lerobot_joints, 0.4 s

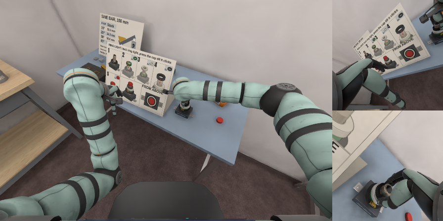R joints 73 33 -81 86 73 -102 138, 545 -102 945, 0 1 -100, 85 -52 0, 35, tips 11 15 104, 17 63 105, 4 63 105. L joints 28 -7 6 129 56 -156 62, 432 193 1064, 0 0 -100, -100 0 0, 81, tips 13 10 103, 18 -89 104, 3 -90 105. Torso joints 340. Base. Head 0 50. Camera 90 -1 1463, 61 0 -79, 0 -100 0
{"right_j1.pos": 73.3, "right_j2.pos": 32.5, "right_j3.pos": -81.4, "right_j4.pos": 85.7, "right_j5.pos": 72.5, "right_j6.pos": -101.6, "right_j7.pos": 138.4, "right_grip.pos": 44, "right_thumb_x.pos": 10.6, "right_thumb_y.pos": 15.2, "right_thumb_z.pos": 104.2, "right_index_x.pos": 16.6, "right_index_y.pos": 63.1, "right_index_z.pos": 105.3, "right_middle_x.pos": 3.8, "right_middle_y.pos": 62.8, "right_middle_z.pos": 104.9, "left_j1.pos": 28.3, "left_j2.pos": -7.4, "left_j3.pos": 5.8, "left_j4.pos": 129.3, "left_j5.pos": 56.4, "left_j6.pos": -156.0, "left_j7.pos": 62.4, "left_grip.pos": 100, "left_thumb_x.pos": 12.7, "left_thumb_y.pos": 10.3, "left_thumb_z.pos": 103.3, "left_index_x.pos": 17.8, "left_index_y.pos": -89.0, "left_index_z.pos": 104.3, "left_middle_x.pos": 3.4, "left_middle_y.pos": -89.5, "left_middle_z.pos": 105.2, "t1.pos": 340.2, "forward.pos": 0.0, "left.pos": 0.0, "turn_left.pos": 0.0, "pan.pos": -0.1, "tilt.pos": 50.0}

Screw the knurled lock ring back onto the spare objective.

{"right_j1.pos": 74.0, "right_j2.pos": 31.0, "right_j3.pos": -81.6, "right_j4.pos": 83.8, "right_j5.pos": 75.5, "right_j6.pos": -105.1, "right_j7.pos": 143.7, "right_grip.pos": 25, "right_thumb_x.pos": 23.5, "right_thumb_y.pos": 53.1, "right_thumb_z.pos": 88.3, "right_index_x.pos": 16.3, "right_index_y.pos": 37.8, "right_index_z.pos": 97.3, "right_middle_x.pos": 3.9, "right_middle_y.pos": 49.9, "right_middle_z.pos": 101.0, "left_j1.pos": 28.3, "left_j2.pos": -7.4, "left_j3.pos": 5.9, "left_j4.pos": 129.4, "left_j5.pos": 56.4, "left_j6.pos": -156.0, "left_j7.pos": 62.4, "left_grip.pos": 100, "left_thumb_x.pos": 12.7, "left_thumb_y.pos": 10.3, "left_thumb_z.pos": 103.3, "left_index_x.pos": 17.8, "left_index_y.pos": -89.0, "left_index_z.pos": 104.3, "left_middle_x.pos": 3.4, "left_middle_y.pos": -89.5, "left_middle_z.pos": 105.2, "t1.pos": 340.2, "forward.pos": 0.0, "left.pos": 0.0, "turn_left.pos": 0.0, "pan.pos": -0.1, "tilt.pos": 50.0}
